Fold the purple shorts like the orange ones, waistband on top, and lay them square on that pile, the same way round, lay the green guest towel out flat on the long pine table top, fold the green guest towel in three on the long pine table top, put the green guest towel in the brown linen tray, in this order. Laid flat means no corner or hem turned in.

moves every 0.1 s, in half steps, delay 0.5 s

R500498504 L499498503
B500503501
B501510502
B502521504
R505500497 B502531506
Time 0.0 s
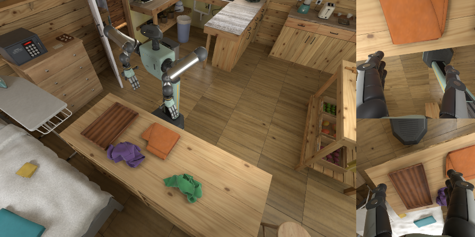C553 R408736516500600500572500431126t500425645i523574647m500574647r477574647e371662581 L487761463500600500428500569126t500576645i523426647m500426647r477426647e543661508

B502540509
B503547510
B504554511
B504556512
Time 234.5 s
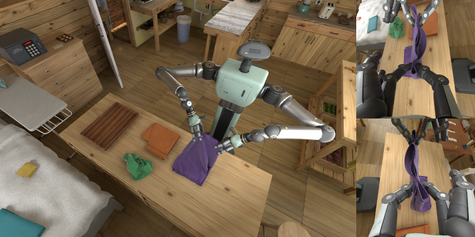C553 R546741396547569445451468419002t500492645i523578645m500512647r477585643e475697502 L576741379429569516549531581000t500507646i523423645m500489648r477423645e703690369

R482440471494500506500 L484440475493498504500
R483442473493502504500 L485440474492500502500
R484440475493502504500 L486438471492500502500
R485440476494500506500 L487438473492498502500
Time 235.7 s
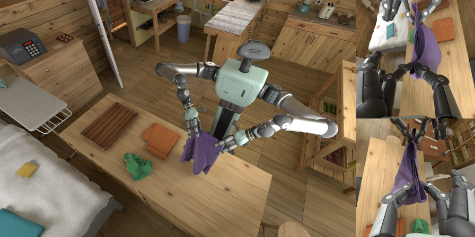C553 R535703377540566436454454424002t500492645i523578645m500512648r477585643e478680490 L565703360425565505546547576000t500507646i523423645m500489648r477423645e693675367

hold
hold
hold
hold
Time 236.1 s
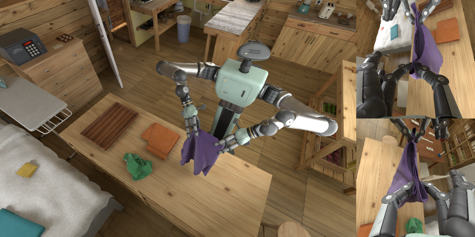C553 R532694373538565434455451426002t500492645i523578645m500512648r477585643e480675486 L562694355424564503545550574000t500507646i523423645m500489648r477423645e689670367

hold
hold
hold
hold
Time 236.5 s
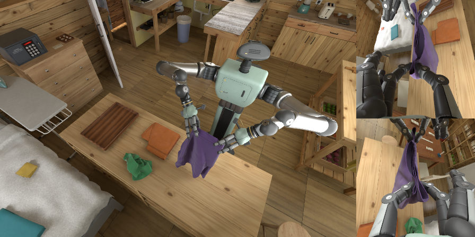C553 R532694373538565434455450426002t500492645i523578645m500512648r477585643e480674486 L562694355424564503545550574000t500507646i523423645m500489648r477423645e689670367

hold
hold
hold
hold
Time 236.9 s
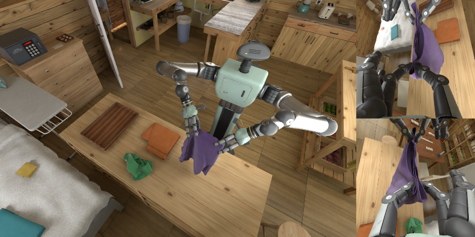C553 R532694373538565434455450426002t500492645i523578645m500512647r477585643e480674486 L562694355424564503545550574000t500507646i523423645m500489648r477423645e689670367

hold
hold
hold
hold
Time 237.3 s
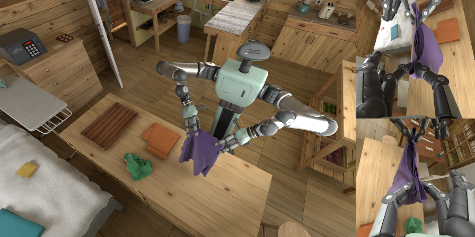C553 R532694373538565434455450426002t500492645i523578645m500512647r477585643e480674486 L562694355424564503545550574000t500507646i523423645m500489648r477423645e689670367

hold
hold
hold
hold
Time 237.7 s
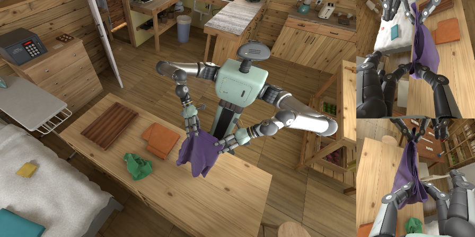C553 R532694373538565434455450426002t500492645i523578645m500512647r477585643e480674486 L562694355424564503545550574000t500507646i523423645m500489648r477423645e689670367

hold
hold
hold
hold
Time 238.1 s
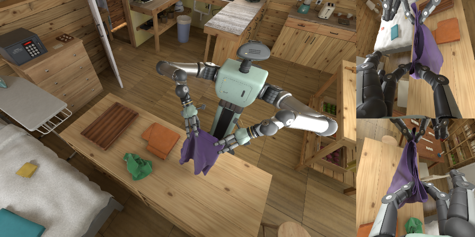C553 R532694373538565434455450426002t500492645i523578645m500512647r477585643e480674486 L562694355424564503545550574000t500507646i523423645m500489648r477423645e689670367

hold
hold
hold
hold
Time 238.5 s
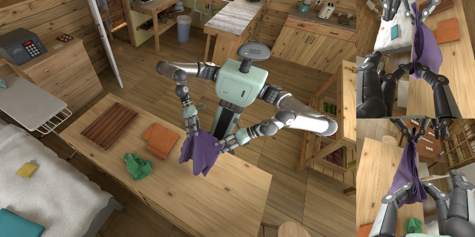C553 R532694373538565434455450426002t500492645i523578645m500512647r477585643e480674486 L562694355424564503545550574000t500507646i523423645m500489648r477423645e689670367

hold
hold
hold
hold
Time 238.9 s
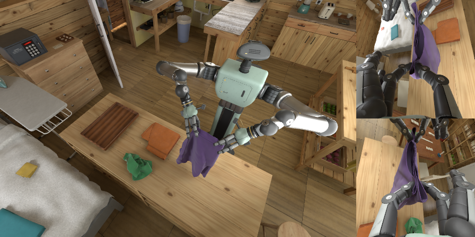C553 R532694373538565434455450426002t500492645i523578645m500512647r477585643e480674486 L562694355424564503545550574000t500507646i523423645m500489648r477423645e689670367

hold
hold
hold
hold
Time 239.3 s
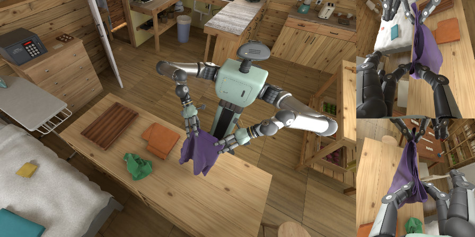C553 R532694373538565434455450426002t500492645i523578645m500512647r477585643e480674486 L562694355424564503545550574000t500507646i523423645m500489648r477423645e689670367

hold
hold
hold
hold
